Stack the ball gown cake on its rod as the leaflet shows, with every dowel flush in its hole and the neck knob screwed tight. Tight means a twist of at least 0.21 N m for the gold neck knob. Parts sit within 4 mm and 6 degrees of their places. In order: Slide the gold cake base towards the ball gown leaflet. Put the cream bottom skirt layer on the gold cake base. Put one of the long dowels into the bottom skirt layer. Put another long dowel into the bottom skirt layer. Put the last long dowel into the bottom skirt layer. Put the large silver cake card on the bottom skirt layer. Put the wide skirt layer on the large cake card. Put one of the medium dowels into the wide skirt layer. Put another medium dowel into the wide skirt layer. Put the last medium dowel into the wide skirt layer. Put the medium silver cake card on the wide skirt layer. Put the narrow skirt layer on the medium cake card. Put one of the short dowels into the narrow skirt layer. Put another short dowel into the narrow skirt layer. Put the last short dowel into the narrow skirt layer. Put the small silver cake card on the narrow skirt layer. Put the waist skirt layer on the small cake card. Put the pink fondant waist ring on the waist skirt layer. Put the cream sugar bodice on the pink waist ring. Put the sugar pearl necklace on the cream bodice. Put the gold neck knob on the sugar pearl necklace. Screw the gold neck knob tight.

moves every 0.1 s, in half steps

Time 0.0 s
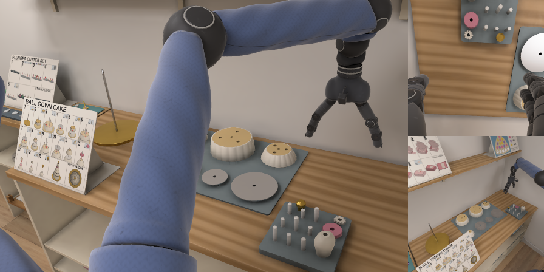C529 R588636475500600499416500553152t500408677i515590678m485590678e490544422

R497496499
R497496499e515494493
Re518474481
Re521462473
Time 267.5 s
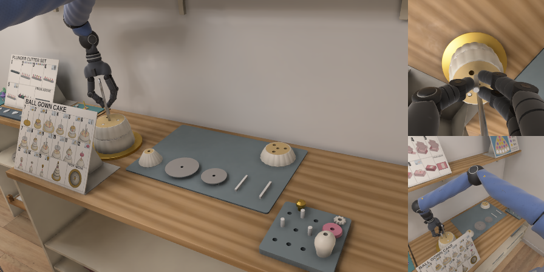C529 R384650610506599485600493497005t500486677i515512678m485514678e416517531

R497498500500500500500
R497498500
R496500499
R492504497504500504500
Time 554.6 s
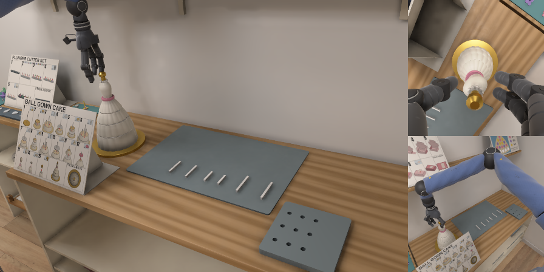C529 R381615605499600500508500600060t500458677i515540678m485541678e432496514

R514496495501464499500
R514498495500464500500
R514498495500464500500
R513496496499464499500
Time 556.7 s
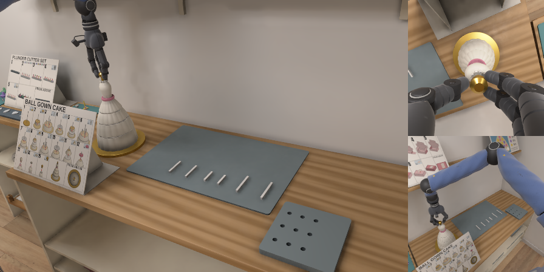C529 R390615603499600500447499585023t500478677i515523679m485523679e433490510

R496498499t500502499i500499499m500499499
Rt500508497i500494498m500494498
R496498499500512500500t500517493i500487495m500487495
R496498499500526500500t500525488i500479492m500480492
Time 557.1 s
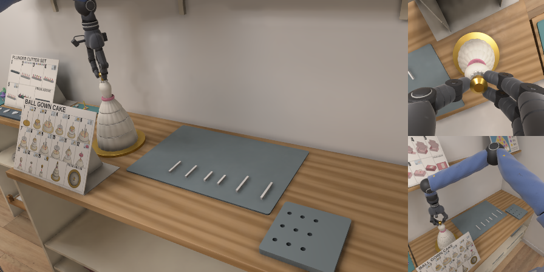C529 R390615603499600500452499588019t500480676i515522678m485521678e434491510

R496496499500532500500t500527486i500477491m500477491
R496496499500532500500i500478491m500479491e501512504
R496496499500532500500m500478491
R496496499500530500500t500527487
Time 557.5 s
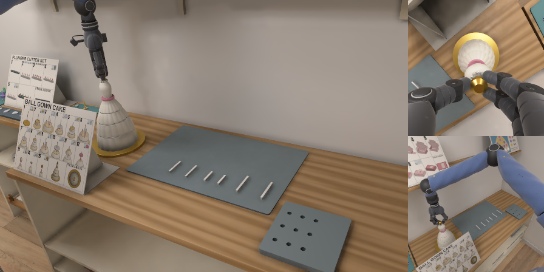C529 R389616603499600500473499596017t500481675i515520677m485522678e435493510

R497496500500520500500m500477491
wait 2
Rt500521490i500485494m500481493
Rt500507497i500495498m500493498
Rt500499500i500501500m500501500
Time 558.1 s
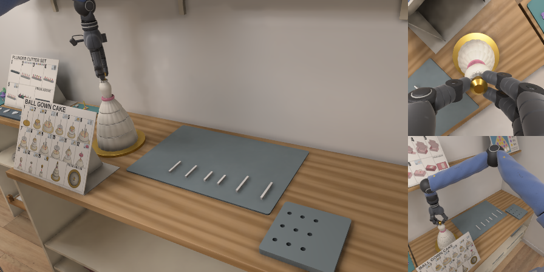C529 R389616603499600500477499597018t500481676i515520677m485523678e435494510

Rt500498500i500502500m500502500
Rt500498500i500503500m500503500
Rt500497500i500504500m500504500
Rt500486500i500513500m500511500
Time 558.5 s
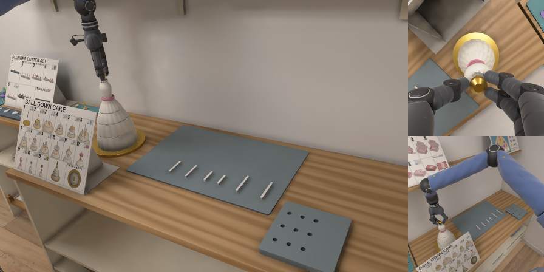C529 R390615603499600500478499598025t500477676i515524678m485526678e435494510

Rt500479500i500523499m500518500
Rt500483500i500517500m500513500
Ri500508500
Rm500502500
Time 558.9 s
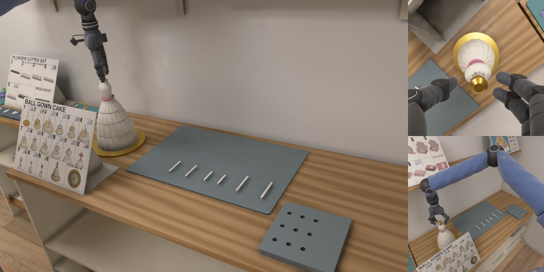C529 R390615603499600500479499598063t500457676i515543678m485541678e435494510

Rm500501500
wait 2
R496494499
R497482497
R494468494
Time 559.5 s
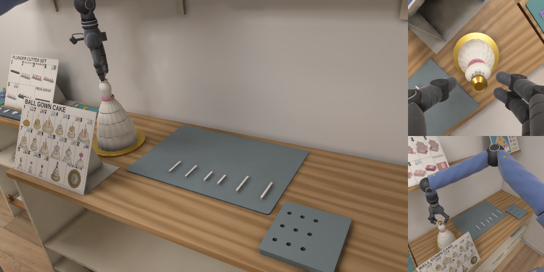C529 R390613603499600501479499598063t500457676i515543678m485542678e435493509

R485452481
R474444464e503466480
R459452440e510468473
R446466421e517482472
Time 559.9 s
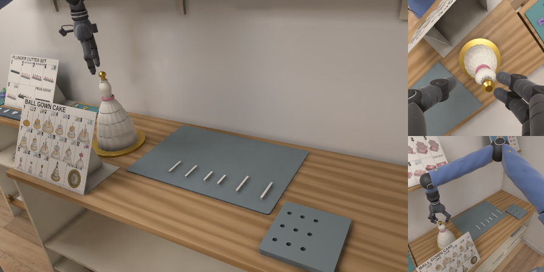C529 R385604595500600501479499598063t500457676i515543678m485542678e437486504

R443478416e520490472
R447482423e506470475
R457488438e493454479
R470490457e495468486
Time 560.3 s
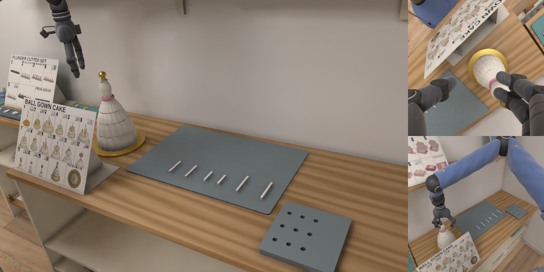C529 R374600578500600501478499598063t500456676i515543678m485542678e438478498

R482494476
hold
hold
R497498500
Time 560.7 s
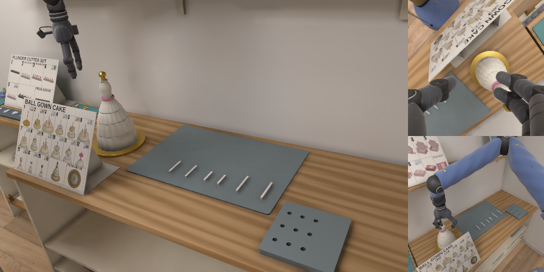C529 R373600576500600501479499598063t500457676i515543678m485542678e439477497

hold
hold
hold
hold
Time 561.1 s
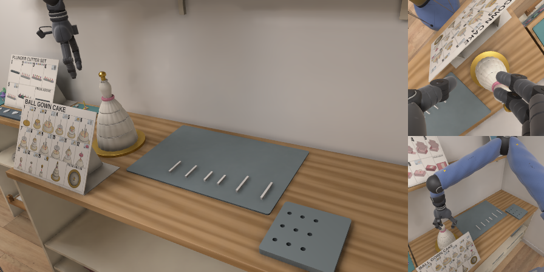C529 R373600576500600500478499598063t500457676i515543678m485542678e438477497

hold
hold
hold
hold
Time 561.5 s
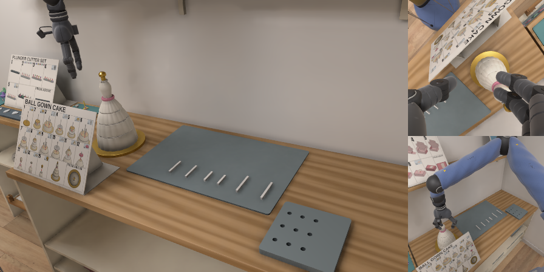C529 R373600576500600500478500598063t500457676i515543678m485542678e438477497

hold
hold
hold
hold
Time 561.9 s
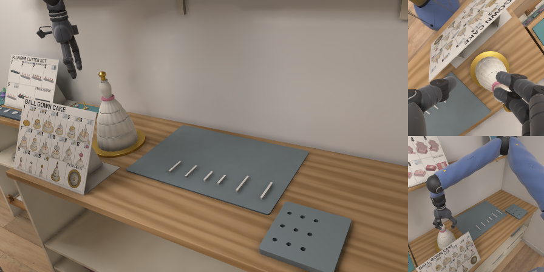C529 R373600576500600500478500598063t500457676i515543678m485542678e438477497

done
